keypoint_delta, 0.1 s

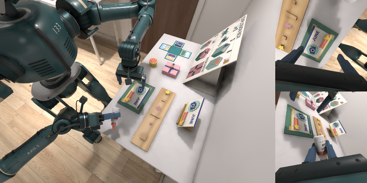R -105 531 216, 88 37 31, 47 -80 -37, 29. L -39 517 374, 0 100 0, -97 0 26, 110. Base. Camera 634, -1 84 54, 100 2 0

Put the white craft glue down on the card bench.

R499503500504497493498499508 L511492512498500487503501512 B500500500
